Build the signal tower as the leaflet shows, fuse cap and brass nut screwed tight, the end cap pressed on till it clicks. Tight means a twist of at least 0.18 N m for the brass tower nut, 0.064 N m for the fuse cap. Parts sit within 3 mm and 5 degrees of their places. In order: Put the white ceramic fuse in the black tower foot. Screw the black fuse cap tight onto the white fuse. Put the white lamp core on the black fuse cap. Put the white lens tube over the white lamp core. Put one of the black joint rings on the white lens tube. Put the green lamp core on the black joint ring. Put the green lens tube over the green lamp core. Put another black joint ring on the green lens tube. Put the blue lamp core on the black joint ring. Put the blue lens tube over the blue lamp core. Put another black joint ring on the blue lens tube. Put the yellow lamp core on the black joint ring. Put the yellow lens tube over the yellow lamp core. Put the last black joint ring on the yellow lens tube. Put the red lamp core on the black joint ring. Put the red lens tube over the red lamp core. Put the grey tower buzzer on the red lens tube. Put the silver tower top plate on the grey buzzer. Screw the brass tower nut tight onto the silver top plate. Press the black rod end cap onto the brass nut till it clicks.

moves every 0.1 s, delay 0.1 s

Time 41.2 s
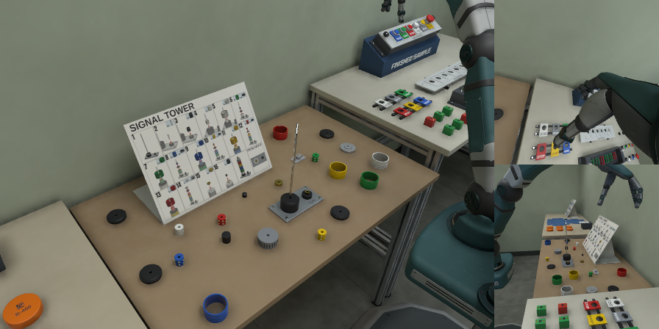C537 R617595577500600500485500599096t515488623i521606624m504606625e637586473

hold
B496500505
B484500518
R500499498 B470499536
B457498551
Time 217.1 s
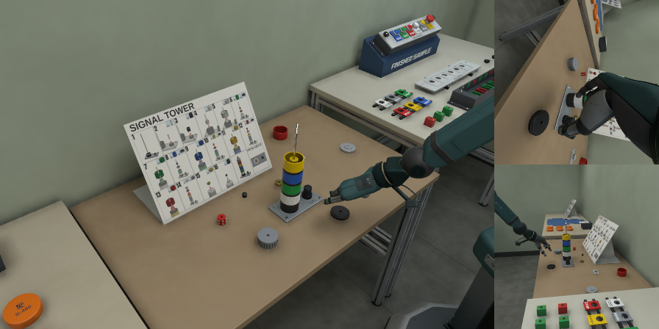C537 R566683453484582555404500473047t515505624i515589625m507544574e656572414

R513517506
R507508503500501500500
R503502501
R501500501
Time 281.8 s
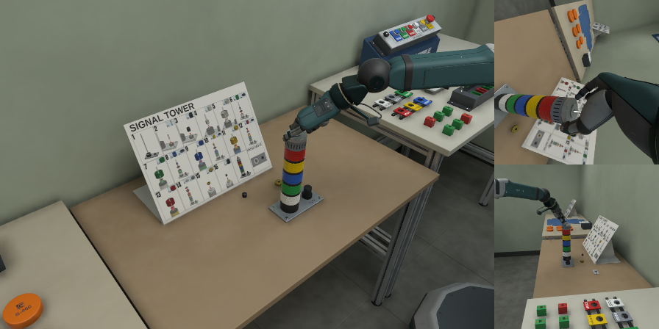C537 R533638465472582549413500450042t514508624i515585626m506544564e660588446

R511484488497501496500m500500506
R511481494495504494500i501499500m500501504
R511481500493506492500
R511482508492509490500m500500502
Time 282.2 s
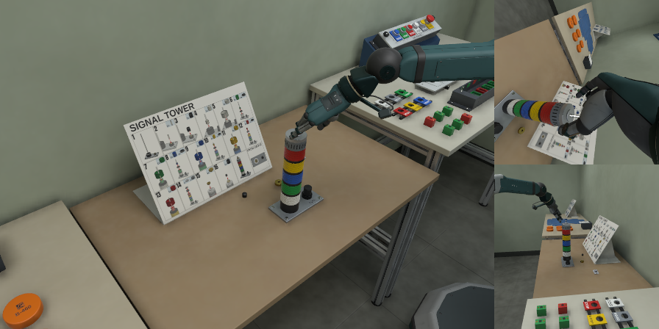C537 R538631460477586546412502452047t515505624i515589626m506543573e662586444

R511483513492511489500m500500501
R511489517492512490500
R510496519492513491500
R507505524492515492500
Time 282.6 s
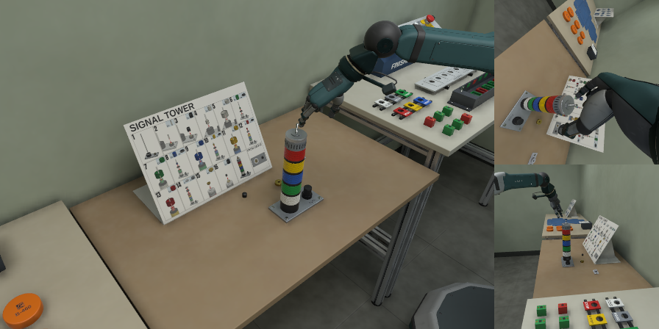C537 R544625465496593537407510465046t515505624i515588626m506543574e658590447

R503513530492516494500
R499523534493516496500
R497530536494515498500
R494537535495514500500
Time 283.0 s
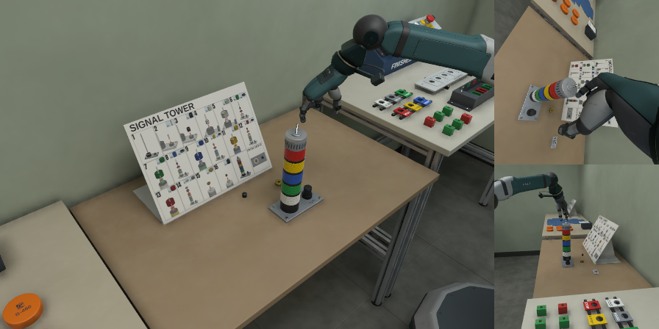C537 R546630476512596524402516486046t515505624i515588626m506543574e652596452

R491542531496512502500
R488546523497510505500
R486549516498508507500
R484549512498508508500
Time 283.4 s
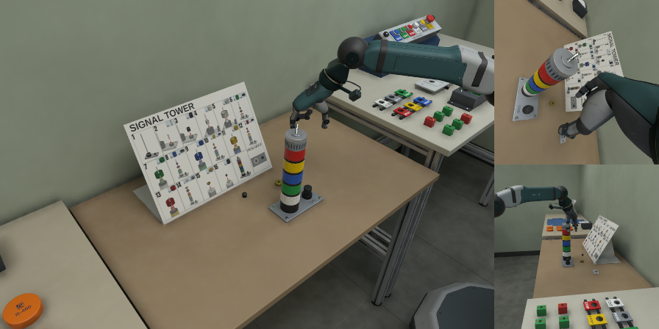C537 R542648488514598516401513503046t515505624i515588626m506543574e649601458

R482549510497509508500
R481547511495511507500
R481545513494511506500
R483540513495510505500
